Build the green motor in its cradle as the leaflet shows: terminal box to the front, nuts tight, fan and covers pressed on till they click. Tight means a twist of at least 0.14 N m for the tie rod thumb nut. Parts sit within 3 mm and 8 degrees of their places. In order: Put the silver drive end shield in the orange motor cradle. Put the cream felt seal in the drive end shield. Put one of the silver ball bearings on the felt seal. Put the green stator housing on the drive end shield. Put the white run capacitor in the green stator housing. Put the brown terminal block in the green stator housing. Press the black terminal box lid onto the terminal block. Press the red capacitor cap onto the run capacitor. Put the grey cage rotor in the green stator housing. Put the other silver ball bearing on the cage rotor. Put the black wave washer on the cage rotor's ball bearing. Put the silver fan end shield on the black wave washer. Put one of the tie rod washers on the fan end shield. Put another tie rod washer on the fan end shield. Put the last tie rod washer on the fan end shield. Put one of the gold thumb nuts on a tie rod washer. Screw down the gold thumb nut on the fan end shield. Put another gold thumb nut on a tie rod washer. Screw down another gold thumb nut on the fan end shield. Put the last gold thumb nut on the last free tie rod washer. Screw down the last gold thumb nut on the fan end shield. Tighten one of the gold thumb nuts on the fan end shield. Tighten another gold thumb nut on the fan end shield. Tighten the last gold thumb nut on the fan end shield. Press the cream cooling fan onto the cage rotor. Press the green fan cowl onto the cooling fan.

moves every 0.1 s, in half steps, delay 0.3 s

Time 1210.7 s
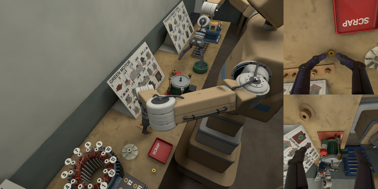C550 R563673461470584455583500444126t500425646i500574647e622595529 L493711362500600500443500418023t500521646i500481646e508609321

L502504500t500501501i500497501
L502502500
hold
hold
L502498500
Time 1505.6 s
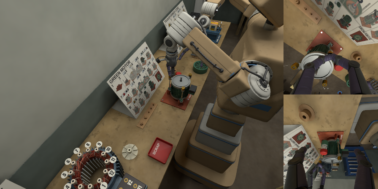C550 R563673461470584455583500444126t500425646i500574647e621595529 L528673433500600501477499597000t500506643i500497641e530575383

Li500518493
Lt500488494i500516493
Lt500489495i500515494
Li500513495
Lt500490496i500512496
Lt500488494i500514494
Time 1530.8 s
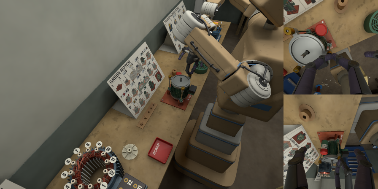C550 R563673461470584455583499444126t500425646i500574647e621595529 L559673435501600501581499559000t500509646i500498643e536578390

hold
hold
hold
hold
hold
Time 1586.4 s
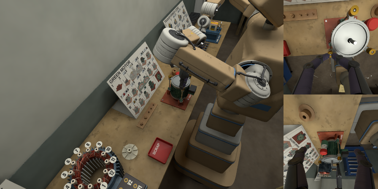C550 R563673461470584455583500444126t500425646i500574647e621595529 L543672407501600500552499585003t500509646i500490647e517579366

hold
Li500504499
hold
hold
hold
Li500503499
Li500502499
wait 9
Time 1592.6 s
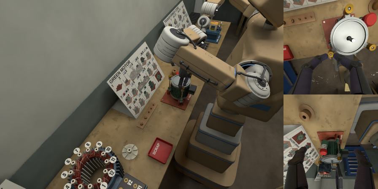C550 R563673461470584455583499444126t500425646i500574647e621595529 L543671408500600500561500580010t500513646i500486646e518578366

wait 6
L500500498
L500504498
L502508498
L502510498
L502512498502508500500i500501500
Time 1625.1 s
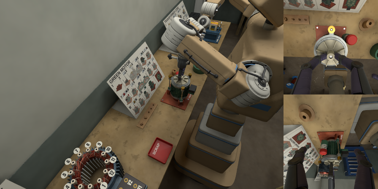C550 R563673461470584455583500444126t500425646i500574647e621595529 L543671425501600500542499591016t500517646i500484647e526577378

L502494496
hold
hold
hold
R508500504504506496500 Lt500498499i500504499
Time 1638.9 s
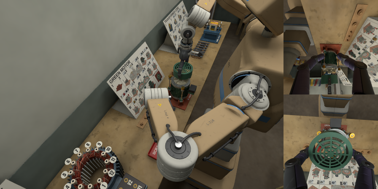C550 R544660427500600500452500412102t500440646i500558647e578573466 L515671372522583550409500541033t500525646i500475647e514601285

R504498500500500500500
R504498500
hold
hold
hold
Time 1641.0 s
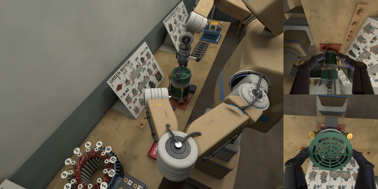C550 R543666425500600499451500413102t500440646i500558647e576577465 L515671372522583550409500541033t500525646i500475647e514601285

hold
hold
hold
hold
hold
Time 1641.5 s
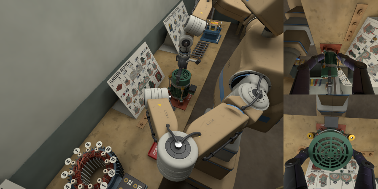C550 R544669425500600499451500413102t500440646i500558647e575579466 L515671372522583550409500541033t500525646i500475647e514601285

R502500502
R504504502
R504506500
R504504500500500502500
R504504500
R504504500
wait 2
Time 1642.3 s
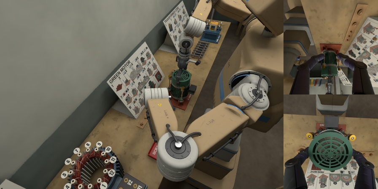C550 R544671425499600500451499413102t500440646i500558647e574580466 L515671372522583550409500541033t500525646i500475647e514601285

hold
R504498500500500500500
hold
hold
R504500500t500514501i500478501
Rt500520501i500470500
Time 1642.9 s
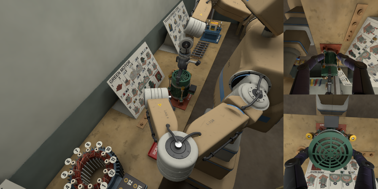C550 R544671425500600500451500413102t500440646i500558647e574580465 L515671372522583550409500541033t500525646i500475647e514601285

R504502500i500469500
R504504502t500521500i500469499
R506506502
R506508502
R506510502
R506510502
R506512502
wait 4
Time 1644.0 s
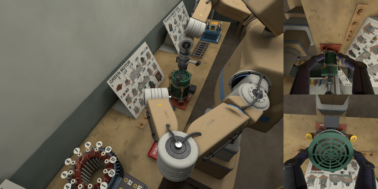C550 R544672425499600500451499413101t500441646i500558646e574581466 L515671372522583550409500541033t500525646i500475647e513601285

hold
R504508500t500516502i500475501
R504504500t500512502i500479502
R504500500t500510502i500483502
R504498500t500509501i500486501
R504496502t500508501i500487501
R504494502t500507501i500489501
R504494500
R504492500t500506501i500490501
R504490500e502490492
R504488500i500491501
Rt500506501
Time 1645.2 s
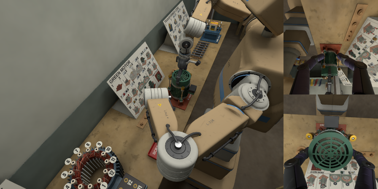C550 R544672425500600500451500413102t500440646i500558646e574581466 L515671372522583550409500541033t500525646i500475647e514601285

hold
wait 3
Rt500503500i500496500
Rt500501500i500501500
Rt500498500i500502500
Rt500496500i500504500
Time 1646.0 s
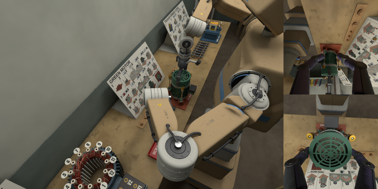C550 R544671425500600500451500413103t500439646i500559646e575579465 L515671372522583550409500541033t500525646i500475647e514601285

Rt500490500i500510500
Rt500491501i500514500
Rt500492500i500510500
hold
hold
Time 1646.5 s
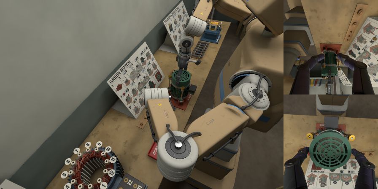C550 R544670425500600500451500413124t500429646i500570646e575579465 L515671372522583550409500541033t500525646i500475647e514601285

hold
R502496502
R504492502
R504484500
R504472500
R502458500
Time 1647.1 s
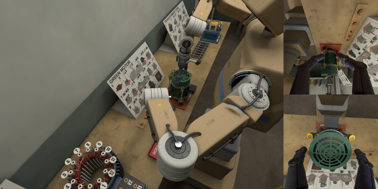C550 R544670425500600500451500413126t500425646i500574646e575579465 L515671372522583550409500541033t500525646i500475647e514601285

R502444504
R508440508
R514446516500498502500
R522462530502494502500
R533480541502490504500
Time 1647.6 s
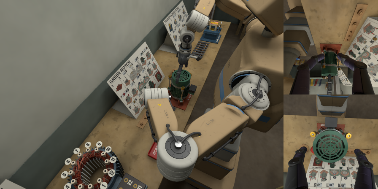C550 R544660425499600500451499413126t500425646i500574646e578572466 L515671372522583550409500541033t500525646i500475647e514601285

R539490549502488504500
R541496555502488506500e533488553
R541498557502488506500
R543498557502486504500
R541498557502486504500
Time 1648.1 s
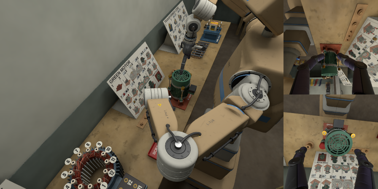C550 R550654434496600501458499409126t500425646i500574646e586568477 L515671373522583551409500541033t500525646i500475647e514601285

R539498557502488504500
R541498559504488506500
R541496557504488506500
R543496555502486504500
R543496553502486504500e557502547
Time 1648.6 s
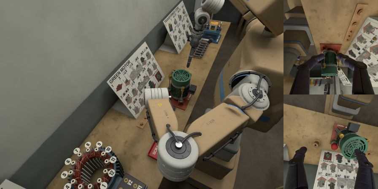C550 R560654450490600501469498405126t500425646i500574646e597567493 L515671372522583551409500541033t500525646i500475647e514601285

R541498551502488504500
R535498545502490504500
R529498538502492504500
R520498530502494502500
R512498518
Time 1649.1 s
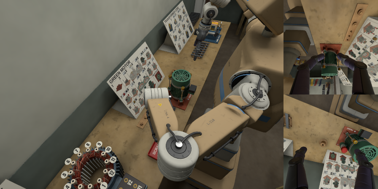C550 R569654462485599502479499402126t500425646i500574646e609568503 L515671372522583551409500541033t500525646i500475647e514601285

R506498508502498500500
R504498502
hold
hold
hold
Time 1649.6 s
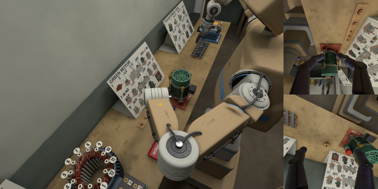C550 R573654469483599502484500401126t500425646i500574646e617570508 L515671373522583550409500541033t500525646i500475647e514601285

hold
hold
hold
hold
hold
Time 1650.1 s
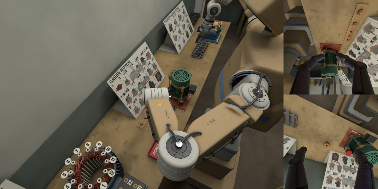C550 R573654469483599503484500401126t500425646i500574646e616570508 L515671373522583550409500541033t500525646i500475647e514601285

hold
hold
hold
hold
hold
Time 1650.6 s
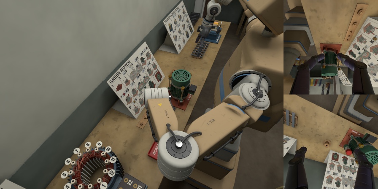C550 R573654469483599503484500401126t500425646i500574646e616570508 L515671373522583550409500541033t500525646i500475647e514601285

done
